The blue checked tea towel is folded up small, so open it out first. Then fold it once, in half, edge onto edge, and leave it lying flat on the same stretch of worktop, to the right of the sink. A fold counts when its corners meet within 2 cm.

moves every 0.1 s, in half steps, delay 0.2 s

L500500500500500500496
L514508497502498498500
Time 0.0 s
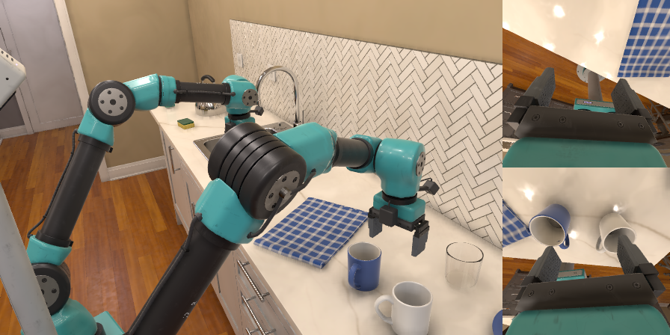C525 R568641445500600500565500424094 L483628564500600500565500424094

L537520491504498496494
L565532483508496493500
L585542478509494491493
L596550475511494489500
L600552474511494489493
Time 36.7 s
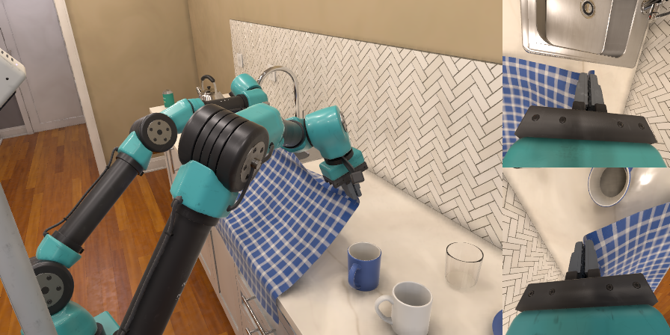C525 R553629481532594505412532465003 L493628623509585552589470534003

hold
hold
hold
hold
hold
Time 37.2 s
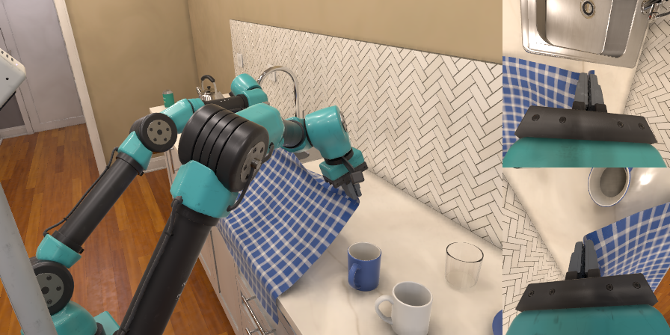C525 R553629481532594505412532465003 L493628623509585552589470534003

hold
hold
hold
hold
hold
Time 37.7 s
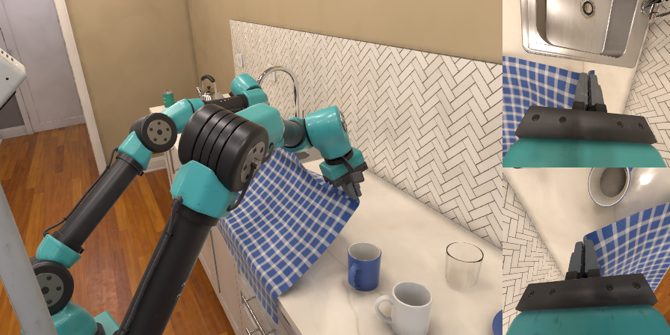C525 R553629481532594505412532465003 L493628623509585552589470534003

hold
hold
hold
hold
hold
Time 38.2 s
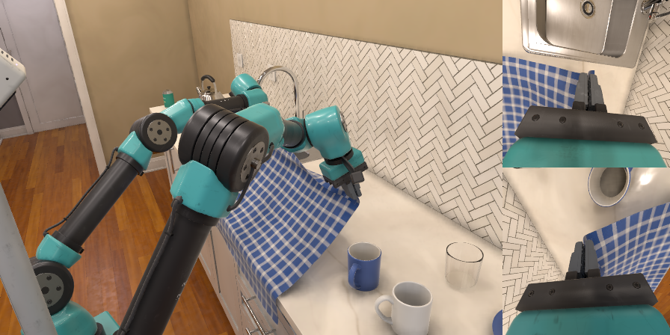C525 R553629481532594505412532465003 L493628623509585552589470534003

R525500510498500498500 L519500509501502490500
R541502515 L529504514503502482500
R498516498494500502500 L492518507502500494500
R438526473490502507500 L439524495499498512500
R405542459487504509500 L411542485498498524500
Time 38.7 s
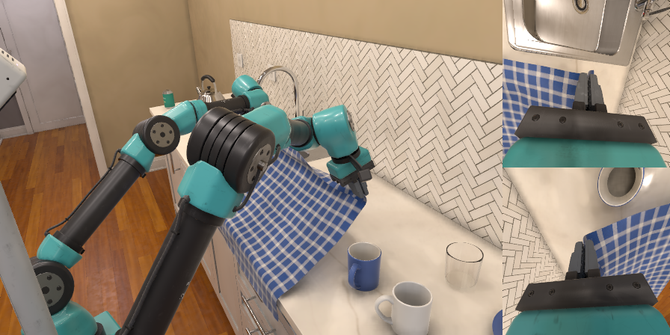C525 R556630482532595502412531465003 L495630625514584553587464533003

R398560453485504509500 L402560477496496526500
R401576457483502511500 L404574473498496522500
R409586461481502511500 L410586473498498520500
R427580467483502509500 L428582475497498516500
R444564474486502507500 L442566480499498510500
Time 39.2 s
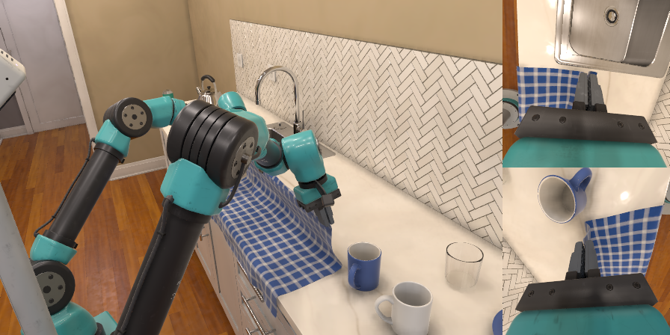C525 R530647471523596488409518463003 L471647618496586551592484535003

R471536484 L467536490500498506500
R489512493 L486512499
hold
hold
hold
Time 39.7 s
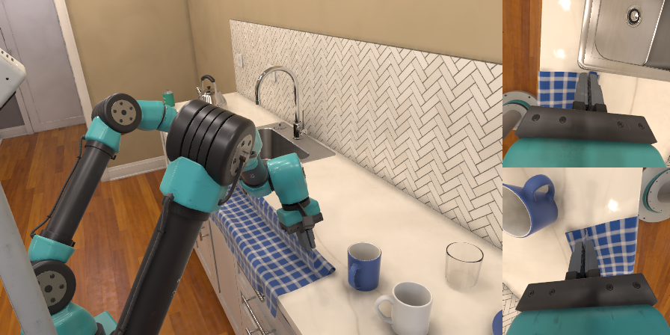C525 R522656468520596483408513463003 L463656615491586550592488536003

hold
hold
hold
hold
hold
hold
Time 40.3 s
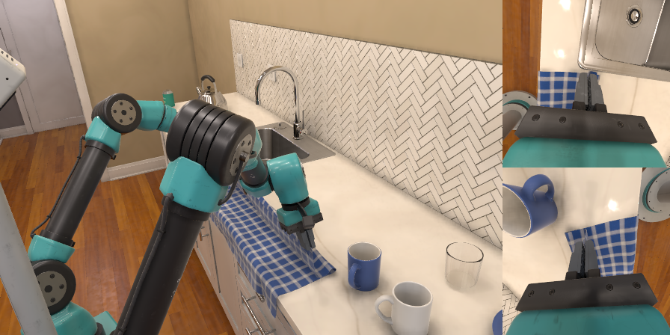C525 R522656468520596483408513463003 L463656615491586550592488536003

hold
hold
hold
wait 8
R523478506504500498500 L523476508502500496500
R543452517510500495500 L549450512501502492500
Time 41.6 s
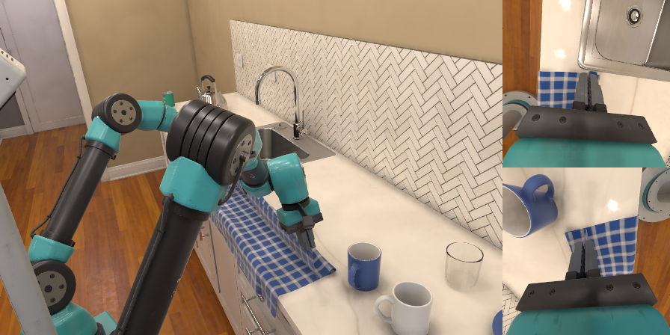C525 R522656468520596483408513463003 L463656615491586550592488536003

R564432525514500493500 L571430517503504488500
R579426532515500491500 L588424521505504482500
R589432535515500491500 L598430525504506476500
R591446539513500491500 L599446531504510472500
R593460537511500491500 L595462535506512467500
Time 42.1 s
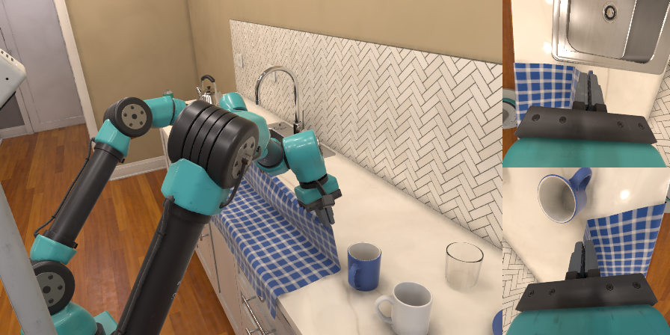C525 R539639476526596495409523465003 L483639620505585552591474533003

R587472536509498491500 L589472535507510465500
R581480532508498493500 L583478534508510467500
R564484525506500496500 L566484527506510473500
R537492513504500496500 L537490515503506484500
R512498505 L512498505
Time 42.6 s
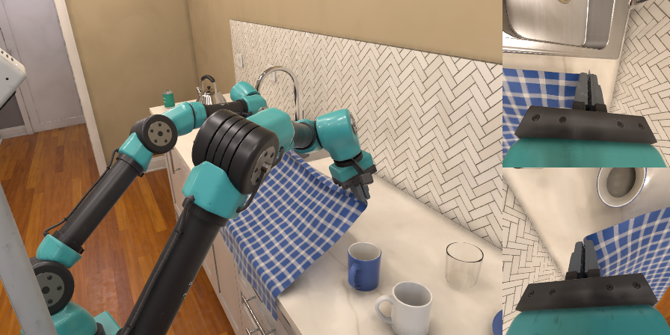C525 R562632484532595503411531467003 L506632628534577554582448523003

hold
L500502500
hold
hold
hold
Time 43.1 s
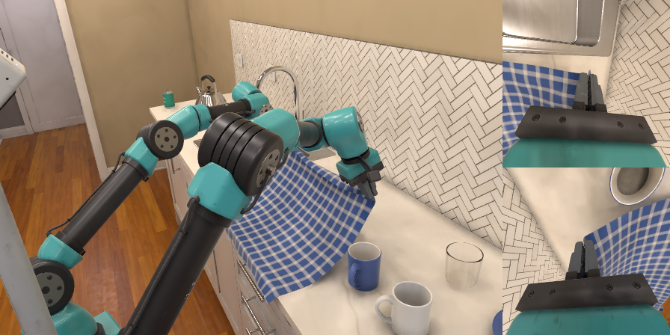C525 R563631485533594503411532467003 L507631629536576554581446522003

hold
hold
hold
hold
hold
